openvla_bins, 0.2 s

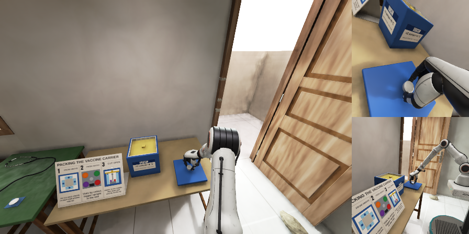R 114 422 991, 0 88 47, -73 -32 60, 18, tips 22 39 176, 21 95 177, 9 61 102, -14 57 91, -30 56 82. Base. Camera 900, 0 -88 -47

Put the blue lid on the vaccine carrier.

128 128 128 128 128 128 6 128 130 127 128 126 127 128 128 125 128 128 125 128 129 126 128 128 128
